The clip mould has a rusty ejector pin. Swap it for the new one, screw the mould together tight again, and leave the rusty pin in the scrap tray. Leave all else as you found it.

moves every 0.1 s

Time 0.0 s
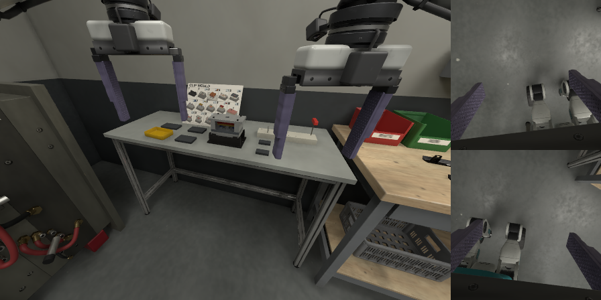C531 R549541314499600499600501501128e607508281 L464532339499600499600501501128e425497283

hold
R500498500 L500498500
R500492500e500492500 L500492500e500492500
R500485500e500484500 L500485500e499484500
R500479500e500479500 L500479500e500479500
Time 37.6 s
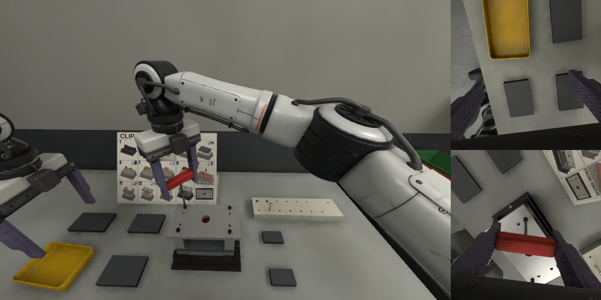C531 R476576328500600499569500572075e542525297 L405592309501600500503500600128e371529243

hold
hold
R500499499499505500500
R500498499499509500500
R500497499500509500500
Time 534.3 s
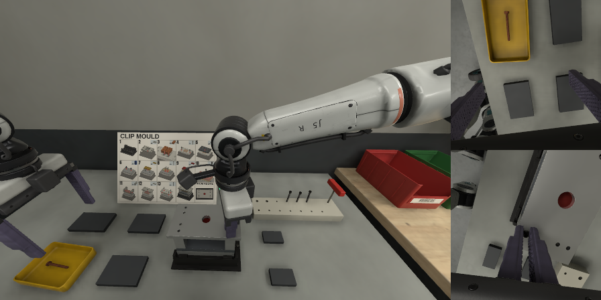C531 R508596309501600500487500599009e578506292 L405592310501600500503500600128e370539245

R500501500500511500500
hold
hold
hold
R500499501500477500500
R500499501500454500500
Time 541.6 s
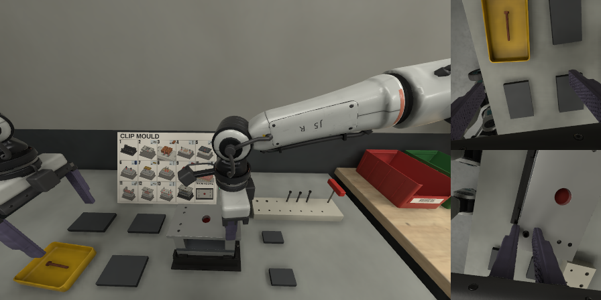C531 R508596309501600500491500600022e579506292 L405592310501600500503500600128e370539245

R500500500500500500500
hold
hold
hold
R502485501
R506473504500497500507
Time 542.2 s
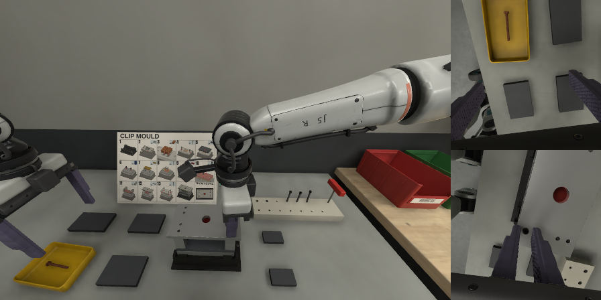C531 R509592309500600500491500600017e579505291 L405592310501600500503500600128e371539245

R519481515500482500500
R532495526500466499500
R541505532500460499500
R543508533500459500500e529519499
R542510533500458500500e526518498
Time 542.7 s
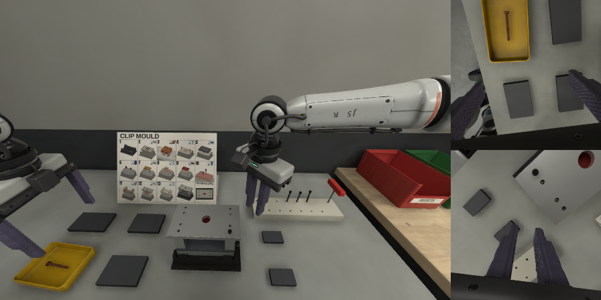C531 R528591324501600500432500573024e594512290 L405592310501600500503500600128e370539245

R541510534500458500500
R540511534501459499500
R540511534501459499500
R540510534501459500500
R540510533501459500500
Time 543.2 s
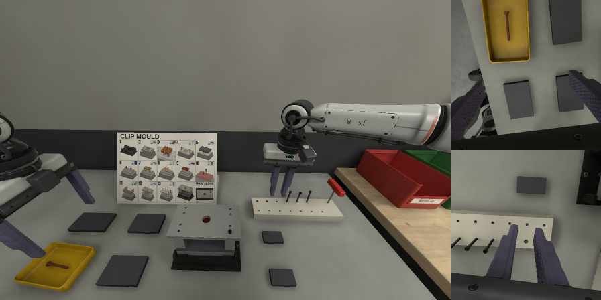C531 R550597342500600501400500504024e604523289 L405592310501600500503500600128e370539245

R540510533501458499500
R539511532500459499500
R532515526500467500500
R523521519501476500500
R512522510501487500500
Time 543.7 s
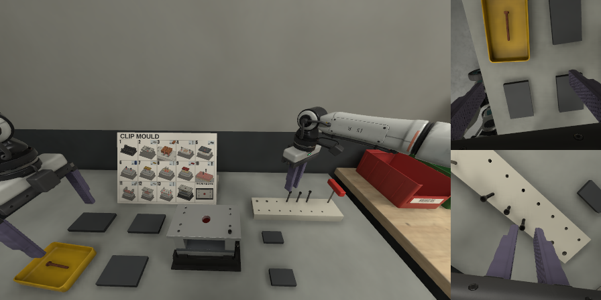C531 R568606355500600500416500446024e605531290 L405592310501600500503500600128e370539245

R503519503
R500511500501499499500
hold
hold
hold
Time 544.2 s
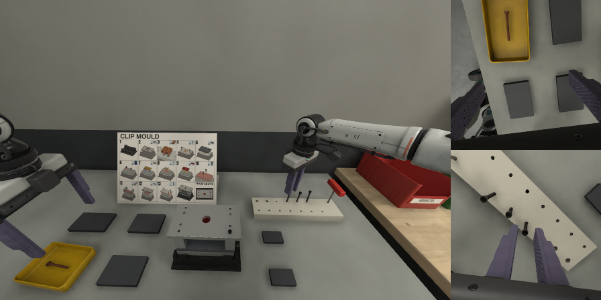C531 R568610355500600501417501445024e605534291 L405592310501600500503500600128e370539245

R500503500
R501506500500500500476
R501505500
hold
hold
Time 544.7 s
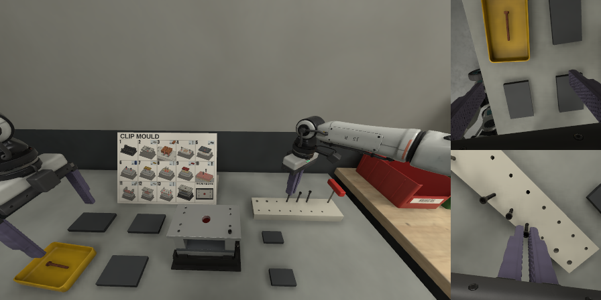C531 R568612355500600501417501445009e605534291 L405592310501600500503500600128e370539245

hold
R500499500
R500498500
R500497500
R500496500
R500495500
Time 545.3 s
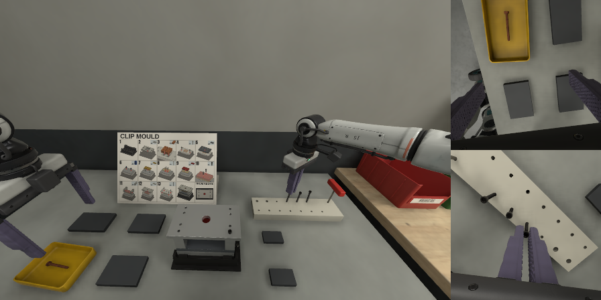C531 R568610355500600501417501445009e605534291 L405592310501600500503500600128e370539245

R501494500
R501490500e499491499
R501486500e500491498
R500484500e499492499
R500484500
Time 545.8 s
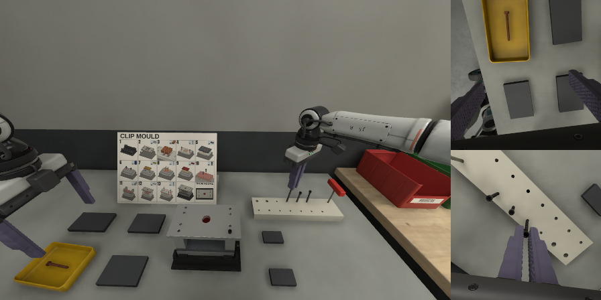C531 R569603355500600501417501445009e605530290 L405592310501600500503500600128e370539245

R499490500
hold
R500500500
hold
R498499499500498500500
R487495496500487500500
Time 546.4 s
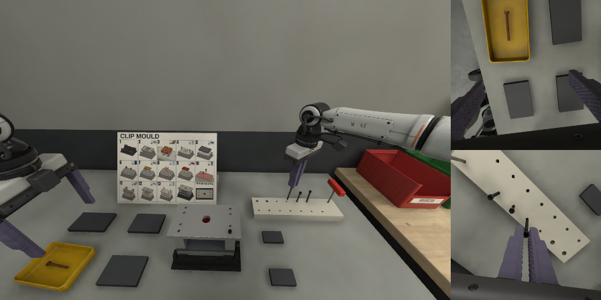C531 R568602355500600501417501444009e605529290 L405592310501600500503500600128e370539245

R475489493500473500500
R465484490500462500500
R459482487500456500500
R456482485499454500500
R457482485499453500500
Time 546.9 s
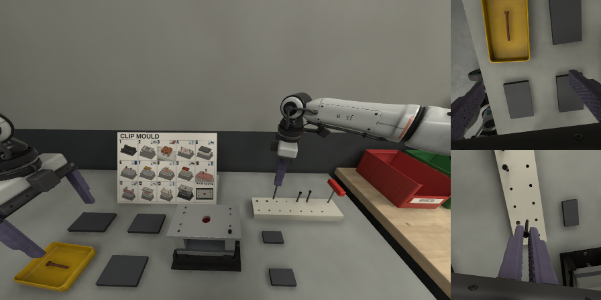C531 R550593349500600501474501403009e599526293 L405592310501600500503500600128e370539245

R458481486500453501500
R458480487500453501500
R457481487499453500500e472490507
R456481487499453500500
R457482488500453500500
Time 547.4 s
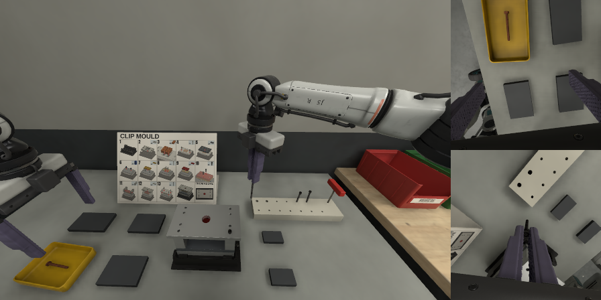C531 R529584342499600500553500415009e585521297 L405592310501600500503500600128e370539245

R458482487500453500500
R458482485500453500500
R457482484500453501500
R456483486500453500500
R455485487500452500500
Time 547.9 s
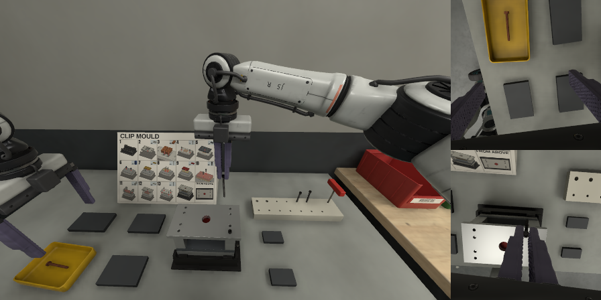C531 R505573335499600499599501490009e566519298 L405592310501600500503500600128e370539245

R454488487500452500500
R454490487501453501500
R457495488501455501500
R463500489500460500500
R476508493500476500500
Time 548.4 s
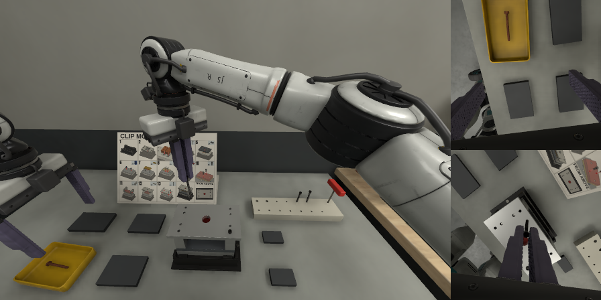C531 R478569328501600498566501575009e543519295 L405592310501600500503500600128e370539245

R490514498
R498510500
hold
hold
R500500500
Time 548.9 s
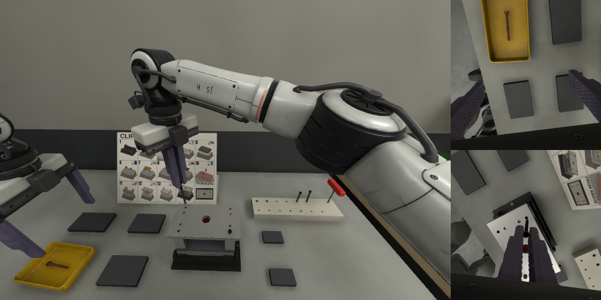C531 R475572328500600499561501579009e541521295 L405592310501600500503500600128e370539245

hold
R500503500
R499507500
R499509501500499500500
R499509500
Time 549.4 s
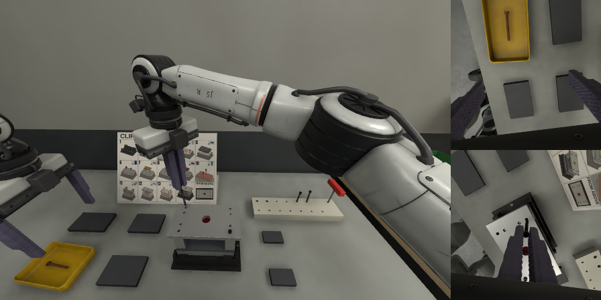C531 R475575328501600499561501580009e542522295 L405592310501600500503500600128e370539245

R500507500
R500504500
R501503500
R501503500
R501503500
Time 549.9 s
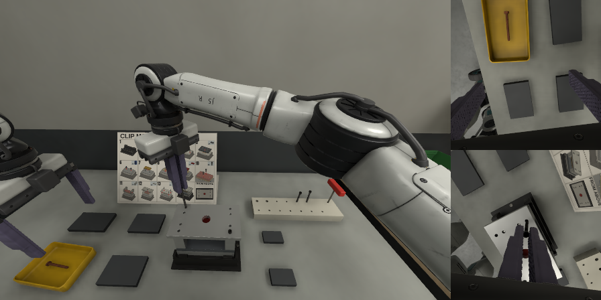C531 R475578328500600499560501580009e542523296 L405592310501600500503500600128e370539245

R500503500
R500503501
hold
hold
hold
